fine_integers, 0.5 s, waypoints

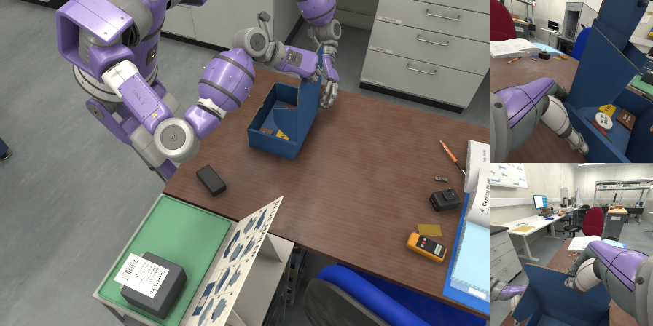R 521 75 1031, 7 56 -82, 99 4 10, 0, tips 16 39 124, 21 52 126, 4 51 125, -13 51 122. L 499 209 808, -33 -63 -70, -89 47 0, 94, tips 15 8 124, 21 -101 126, 4 -101 126, -13 -102 122. Base. Camera 768 -765 1771, -29 52 -80, 90 44 -4
52099,7535,103108,-18454,-19753,-6764,0,1577,3940,12385,2108,5152,12581,427,5130,12506,-1251,5084,12167,49936,20909,80830,12459,-20622,5238,9384,1491,773,12437,2066,-10126,12568,354,-10094,12567,-1278,-10169,12193,0,0,0

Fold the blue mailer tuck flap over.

49975,7578,102441,-18291,-21494,-10432,0,1918,6989,10864,1950,3235,11717,470,4361,12143,-1165,4660,11995,49933,20906,80822,12460,-20624,5235,9374,1497,766,12444,2060,-10047,12570,359,-10070,12561,-1273,-10137,12184,5,15,3
